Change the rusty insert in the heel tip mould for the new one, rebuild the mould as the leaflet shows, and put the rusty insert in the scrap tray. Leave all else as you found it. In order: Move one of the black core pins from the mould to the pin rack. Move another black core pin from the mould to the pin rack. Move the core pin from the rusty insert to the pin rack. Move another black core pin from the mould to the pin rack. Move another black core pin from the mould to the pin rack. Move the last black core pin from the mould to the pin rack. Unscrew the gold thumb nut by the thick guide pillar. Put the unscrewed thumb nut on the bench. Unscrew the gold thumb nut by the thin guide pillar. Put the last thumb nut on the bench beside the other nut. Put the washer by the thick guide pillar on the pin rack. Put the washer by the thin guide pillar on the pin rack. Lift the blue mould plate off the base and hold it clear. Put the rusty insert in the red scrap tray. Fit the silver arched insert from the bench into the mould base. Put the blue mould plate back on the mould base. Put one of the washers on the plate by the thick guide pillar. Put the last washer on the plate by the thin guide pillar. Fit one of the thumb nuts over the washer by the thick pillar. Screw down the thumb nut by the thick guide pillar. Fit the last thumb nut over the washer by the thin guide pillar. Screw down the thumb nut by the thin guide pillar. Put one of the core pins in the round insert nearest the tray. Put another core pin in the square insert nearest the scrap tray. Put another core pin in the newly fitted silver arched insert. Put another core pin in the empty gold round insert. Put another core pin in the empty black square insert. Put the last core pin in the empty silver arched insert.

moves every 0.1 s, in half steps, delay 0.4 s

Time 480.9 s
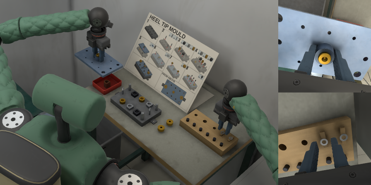C541 R603803541500600501569500427026e641771422 L471785628499600500568500426034e349762628

L558490433e575486521
L555490434
L555492438
L556494441
L556496441e581488513
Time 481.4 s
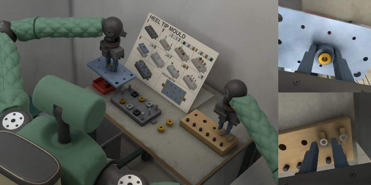C541 R603803541500600501569500427026e641772423 L487786611499600499568500426034e366759634

L554496440
L549496445
L543500452
L532510465e550502504
L519522476
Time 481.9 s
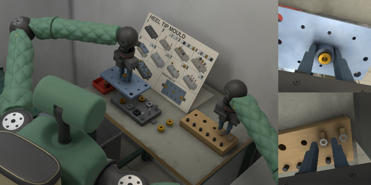C541 R603803541500600501569500427026e641772423 L502786595499600499568500426034e386754638

L506526488
L498522495
L496514498
L498504499
L498496499
